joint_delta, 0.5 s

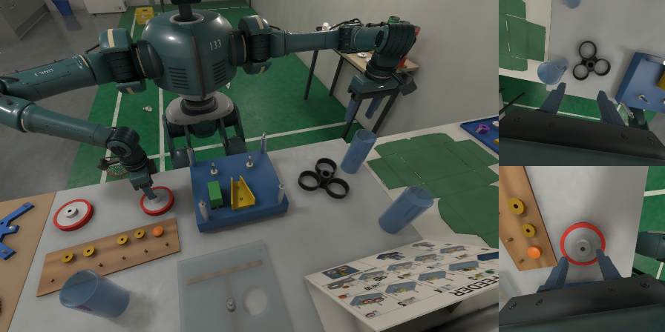R joints 103 62 -123 132 -100 70 -24, 325 -240 88, 0 0 -100, -100 -5 0, 52. L joints 105 73 -85 98 97 -108 22, 417 412 292, 0 0 -100, -7 -100 0, 60. Torso joints 359. Base. Camera 826 -76 693, -62 22 -76, 32 95 1

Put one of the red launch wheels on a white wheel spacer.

R441486490477442464514500 L506496503495503492500500 T494 B500500500
